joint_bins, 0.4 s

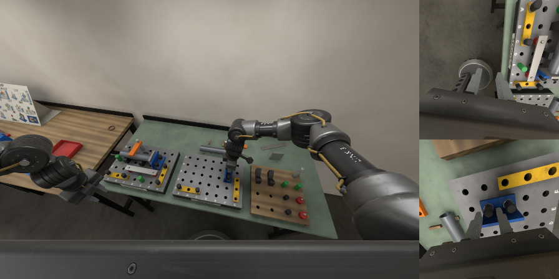R joints 74 12 -109 82 -66 -13 80, 495 -112 108, 0 0 -100, -98 19 0, 32. L joints 88 78 -112 130 -71 -16 25, 310 449 227, 0 0 -100, 91 -42 0, 32. Torso joints 942. Base. Head 0 51. Camera 127 1 812, 63 0 -78, 0 -100 0

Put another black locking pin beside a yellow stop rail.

141 157 138 184 109 124 153 102 128 127 128 129 127 128 129 74 128 128 128 128 128 128
